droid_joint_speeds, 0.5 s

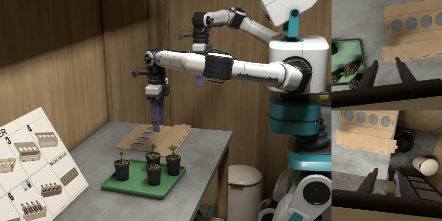R joints 117 23 -96 95 -64 91 -107, 424 -57 215, -1 3 -100, -3 -100 -3, 56. L joints 108 42 -106 83 106 -86 36, 528 249 122, -1 -5 -100, -4 -100 5, 56. Torso joints 344. Base. Camera 98 1765 681, 24 -92 -30, -97 -25 -3

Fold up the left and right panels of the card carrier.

[-0.46, 0.01, -0.20, -0.25, -0.40, -0.31, -0.29, 0.56, -0.13, 0.01, -0.08, 0.04, -0.08, 0.19, 0.02, 0.56, 0.001, 0.000, 0.000, 0.000]
